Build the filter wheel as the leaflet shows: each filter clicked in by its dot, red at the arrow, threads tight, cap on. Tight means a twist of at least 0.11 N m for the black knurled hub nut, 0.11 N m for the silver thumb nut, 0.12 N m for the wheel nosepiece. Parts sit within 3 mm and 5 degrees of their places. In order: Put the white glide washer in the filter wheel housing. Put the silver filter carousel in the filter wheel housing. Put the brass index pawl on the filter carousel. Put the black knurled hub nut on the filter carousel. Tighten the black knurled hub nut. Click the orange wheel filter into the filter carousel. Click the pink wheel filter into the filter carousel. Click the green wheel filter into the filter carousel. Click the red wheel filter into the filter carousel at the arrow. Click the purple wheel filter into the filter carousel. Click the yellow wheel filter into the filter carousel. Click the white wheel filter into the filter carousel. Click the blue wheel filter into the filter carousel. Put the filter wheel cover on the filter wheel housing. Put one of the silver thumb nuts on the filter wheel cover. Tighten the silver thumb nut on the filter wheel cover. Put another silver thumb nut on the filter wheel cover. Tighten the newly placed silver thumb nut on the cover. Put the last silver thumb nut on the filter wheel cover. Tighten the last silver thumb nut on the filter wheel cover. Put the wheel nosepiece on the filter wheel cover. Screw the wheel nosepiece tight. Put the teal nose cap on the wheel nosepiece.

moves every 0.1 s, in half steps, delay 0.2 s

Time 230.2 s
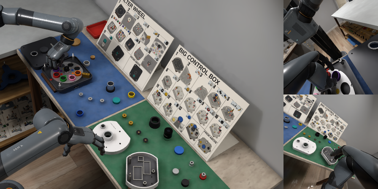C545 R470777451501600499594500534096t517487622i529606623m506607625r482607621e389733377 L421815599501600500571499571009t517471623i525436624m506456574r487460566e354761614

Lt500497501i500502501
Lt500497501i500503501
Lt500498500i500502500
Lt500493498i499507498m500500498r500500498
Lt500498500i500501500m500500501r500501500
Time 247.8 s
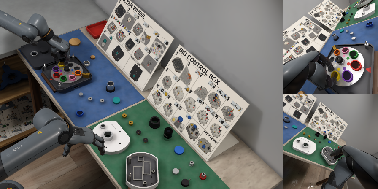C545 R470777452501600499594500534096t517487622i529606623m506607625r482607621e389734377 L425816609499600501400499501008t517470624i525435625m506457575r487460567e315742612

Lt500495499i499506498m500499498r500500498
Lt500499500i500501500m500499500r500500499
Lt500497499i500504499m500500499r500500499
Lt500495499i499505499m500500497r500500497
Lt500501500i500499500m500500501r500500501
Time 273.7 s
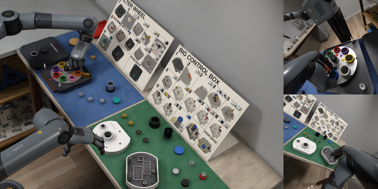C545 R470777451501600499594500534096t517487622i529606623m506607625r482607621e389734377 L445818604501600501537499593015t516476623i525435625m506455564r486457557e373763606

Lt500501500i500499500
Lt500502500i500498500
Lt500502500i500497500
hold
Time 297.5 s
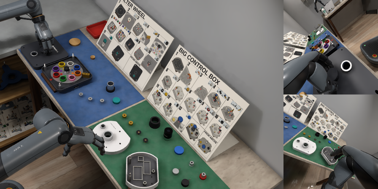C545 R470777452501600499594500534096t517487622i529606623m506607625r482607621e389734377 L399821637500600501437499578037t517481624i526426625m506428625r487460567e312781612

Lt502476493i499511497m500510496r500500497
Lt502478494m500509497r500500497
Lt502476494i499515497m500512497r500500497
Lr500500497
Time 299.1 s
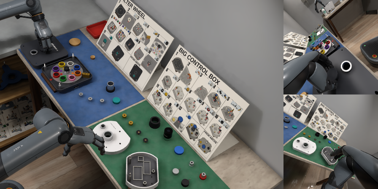C545 R470777452500600499594500534096t517487622i529606623m506607625r482607621e389734377 L399818637500600501437499578034t517478623i526427625m506428624r486458556e312780613

hold
hold
hold
L499492498
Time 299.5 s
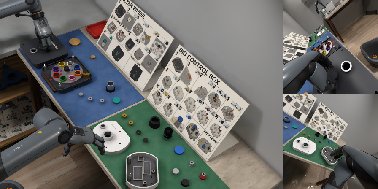C545 R470777452500600499594500534096t517487622i529606623m506607625r482607621e389734377 L399816637500600501437499578034t517478623i526427625m506428624r486458556e312779613

L499488498
L499482498
L499476498
L499468498
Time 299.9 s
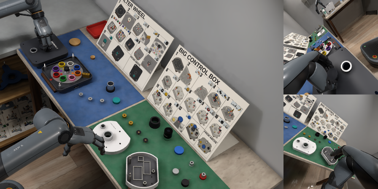C545 R470777452500600499594500534096t517487622i529606623m506607625r482607621e389734377 L399815637500600501437499578034t517478623i526427625m506428624r486458556e312779613

L500462500
L502456499
L505452496
L517456485e510480506
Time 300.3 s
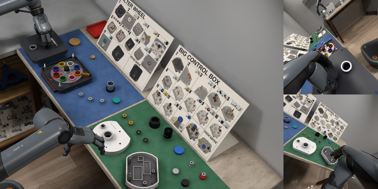C545 R470777452500600499594500534096t517487622i529606623m506607625r482607621e389734377 L399809637500600501437499578034t517478623i526427625m506428624r486458556e312777613

L527466470e512484505
L534480459e516494504
L538492456e518500503
L538500456e518504503
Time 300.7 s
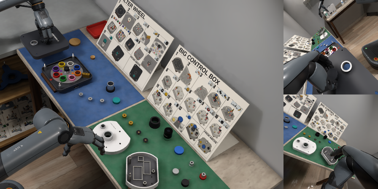C545 R470777452500600499594500534096t517487622i529606623m506607625r482607621e389734377 L402801633500600501437499578034t517478623i526428625m506428624r486458556e315773614

L540498456e519504503
L538498456e519504503
L535496455
L533496455
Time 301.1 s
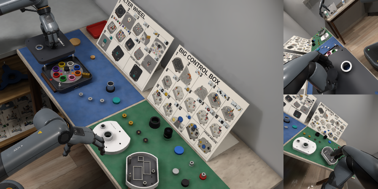C545 R470777452500600499594500534096t517487622i529606623m506607625r482607621e389734377 L411800624499600501437499578034t517478623i526428625m506428624r486458556e319774615

L534494457
L534496457500498500500
L535496455
L534496457
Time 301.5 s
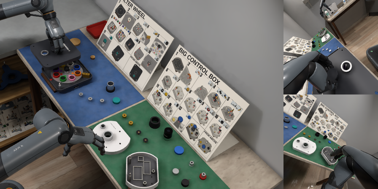C545 R470777452501600499594500534096t517487622i529606623m506607625r482607621e389734377 L418800615499600501437499578034t517478623i526428625m506428624r486458556e324775616

L532498460
L530498465
L528498467
L525502472
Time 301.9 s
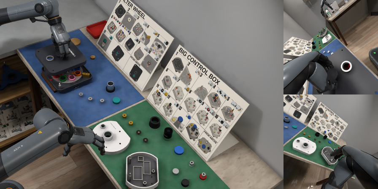C545 R470777452501600499594500534096t517487622i529606623m506607625r482607621e389734377 L426800606499600501436498577034t517478623i526428625m506428624r486458556e330777616

L523508477
L516514483
L509518487
L502518493
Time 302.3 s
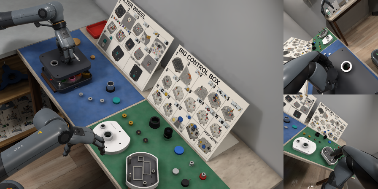C545 R470777452500600499594500534096t517487622i529606623m506607625r482607621e389734377 L432802600499600501436498577034t517478623i526428625m506428624r486458556e335779616

L498516499
L498514499
L498510499
L499506498
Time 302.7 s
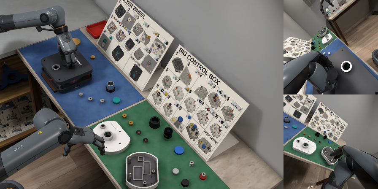C545 R470777452500600499594500534096t517487622i529606623m506607625r482607621e389734377 L433806598499600501436498577034t517478623i526428625m506428624r486458556e335781615

hold
L499498498
hold
hold
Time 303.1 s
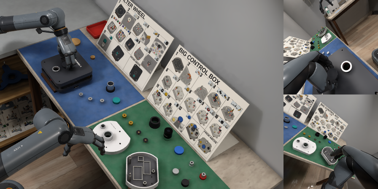C545 R470777452500600499594500534096t517487622i529606623m506607625r482607621e389734377 L433808598499600501436499577034t517478623i526428625m506428624r486458556e335782615

L498498501
L498498501500498500500
L498498499
L498498499
L498498499
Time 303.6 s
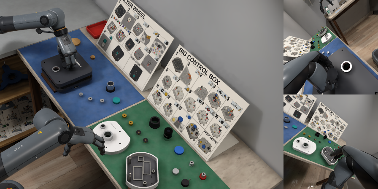C545 R470777452500600499594500534096t517487622i529606623m506607625r482607621e389734377 L433809598499600501436499576034t517478623i526428625m506428624r486458556e335782615

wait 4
L500498500
L500500500
hold
L499500498
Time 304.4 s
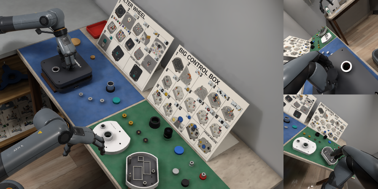C545 R470777452500600499594500534096t517487622i529606623m506607625r482607621e389734377 L433809598499600501436499576034t517478623i526428625m506428624r486458556e334782615

hold
L498500499
L498500499
L499500498
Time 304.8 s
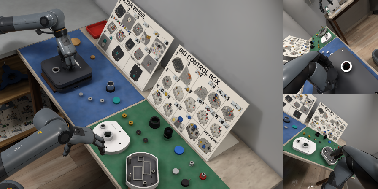C545 R470777452500600499594500534096t517487622i529606623m506607625r482607621e389734377 L433810598499600501436499576034t517478623i526428625m506428624r486458556e334782615

L499502498
hold
L498502499
L498502499
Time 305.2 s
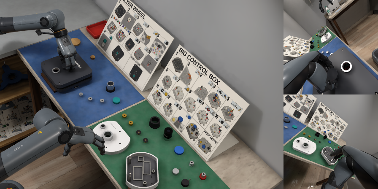C545 R470777452500600499594500534096t517487622i529606623m506607625r482607621e389734377 L433810598499600501436499576034t517478623i526428625m506428624r486458556e334783615

L498502501
L498502501
L499502498
L499502498
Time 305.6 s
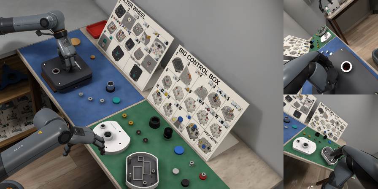C545 R470777452500600499594500534096t517487622i529606623m506607625r482607621e389734377 L433812598499600501436499576034t517478623i526428625m506428624r486458556e334783615

L499502498
L500502500
hold
L500498500
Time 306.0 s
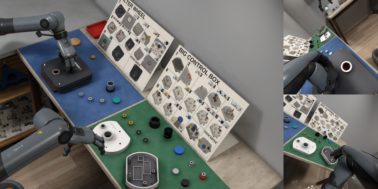C545 R470777452500600499594500534096t517487622i529606623m506607625r482607621e389734377 L433813598499600501435499576034t517478623i526428625m506428624r486458556e334783614

hold
L499498498
L500500500
L498502501
L498502501
hold
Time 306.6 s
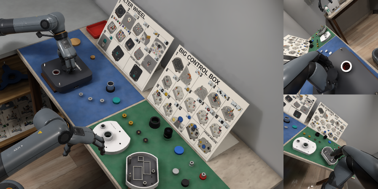C545 R470777452500600499594500534096t517487622i529606623m506607625r482607621e389734377 L433814598499600501436499576034t517478623i526428625m506428624r486458556e334784614

L498504499
hold
L500498500
hold
L500498500
hold
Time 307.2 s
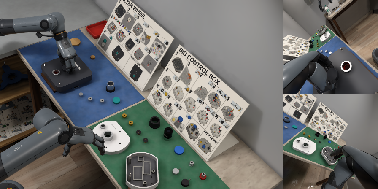C545 R470777452501600499594500534096t517487622i529606623m506607625r482607621e389734377 L433814598499600501436499576034t516478623i526428625m506428624r486458556e334784614

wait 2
L498500501t503480495i499511497m500509497
Lt501492499i500504499m500503499
Lt500501500i500499500m500499500
Lt500501500i500499500m500499500
Lt500502500i500499500m500499500
Lt500502500i500498500m500498500
Lt500505500i500495500m500495500r500500501
Lt500505500m500494500r500501505
Lm500497500r500501505
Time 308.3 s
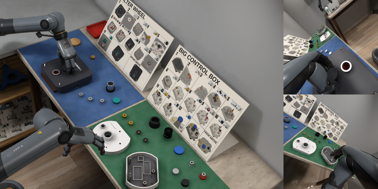C545 R470777452500600499594500534096t517487622i529606623m506607625r482607621e389734377 L433814598499600501436499576040t516482623i526424625m506425624r486458556e334784614

Lr500501505
Lr500501505
Lr500501505
hold
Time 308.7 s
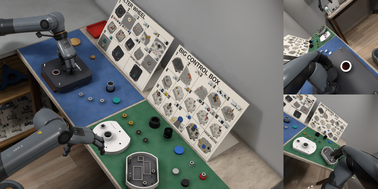C545 R470777452501600499594500534096t517487622i529606623m506607625r482607621e389734377 L433814598499600501436499576049t516486623i527421625m506421624r487459562e333784614

hold
L499494498t501500500
L498486499
L499474498
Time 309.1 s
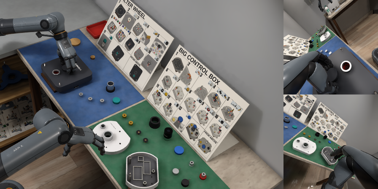C545 R470777452501600499594500534096t517487622i529606623m506607625r482607621e389734377 L432814598499600501436499576049t516486623i527421625m506421624r487460567e333784614

L503466495500498500500
L510464485500490500500t500495500i500503500m500502500r500500499
L519468470500482500500t500498500i500502500r500500501
L527480455500476500500t500496500i500502500m500502500r500499500
